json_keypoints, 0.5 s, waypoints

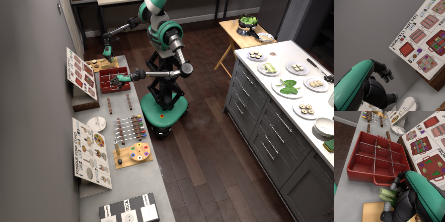R 433 -158 96, -17 10 -98, 60 80 -2, 17, tips 17 24 106, 17 69 108, 6 44 68, -10 41 60, -21 40 54. L 541 348 234, 67 1 -74, -70 34 -63, 31, tips 15 -24 124, 23 -70 125, 6 -70 125, -10 -40 66, -22 -38 59. Base. Camera 767 1719 1435, -29 -61 -74, -90 43 0
{"right": {"points": [453.0, -170.1, 214.2, 421.8, -173.4, 96.8, 444.0, -143.4, 96.0], "thumb": [16.8, 23.8, 106.5], "index": [17.0, 68.9, 108.0], "middle": [6.3, 43.5, 67.7], "ring": [-9.7, 41.0, 59.7], "little": [-21.1, 40.1, 54.0]}, "left": {"points": [460.7, 347.1, 322.9, 523.2, 356.4, 217.7, 558.8, 339.1, 249.7], "thumb": [15.0, -24.0, 124.3], "index": [23.4, -69.8, 125.2], "middle": [6.4, -70.0, 125.3], "ring": [-9.7, -40.4, 66.2], "little": [-21.5, -38.5, 59.0]}, "base": [0.0, 0.0, 0.000]}

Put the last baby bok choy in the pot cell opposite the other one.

{"right": {"points": [481.3, -81.3, 208.0, 443.7, -61.3, 95.3, 461.8, -48.8, 93.6], "thumb": [16.8, 28.0, 105.5], "index": [18.0, 63.8, 105.8], "middle": [6.3, 44.5, 65.7], "ring": [-9.8, 42.1, 57.7], "little": [-21.5, 41.3, 52.6]}, "left": {"points": [461.4, 346.9, 323.4, 524.2, 355.9, 218.4, 559.4, 338.5, 250.1], "thumb": [15.0, -24.2, 124.3], "index": [23.4, -69.6, 125.2], "middle": [6.4, -68.3, 125.2], "ring": [-9.8, -40.5, 65.7], "little": [-21.3, -38.5, 59.1]}, "base": [-0.1, 0.3, 0.000]}
